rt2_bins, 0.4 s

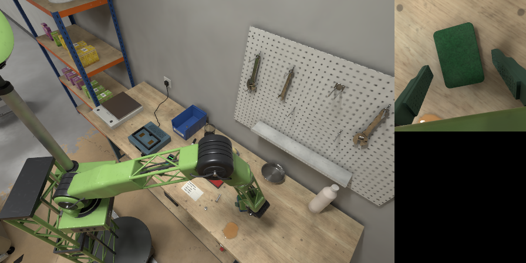R 903 -3 45, 0 43 -90, 100 0 0, 94. Base. Camera 582 -495 1299, 5 65 -76, 100 -9 0

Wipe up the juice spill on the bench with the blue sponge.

0 127 136 112 128 127 129 123 128 128 128
